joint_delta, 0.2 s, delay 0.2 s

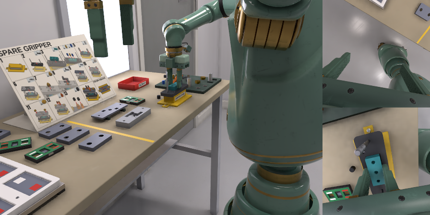R joints 100 71 -109 127 -127 89 -44, 384 -311 57, 0 0 -100, -96 27 0, 27. L joints 16 131 11 125 162 -96 62, 338 334 323, 0 0 -100, 0 -100 0, 110. Torso joints 285. Base. Camera 118 826 400, 26 -90 -35, -96 -26 -4

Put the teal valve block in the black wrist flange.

R493498499498496493505491 L499501501500500500500500 B500500500
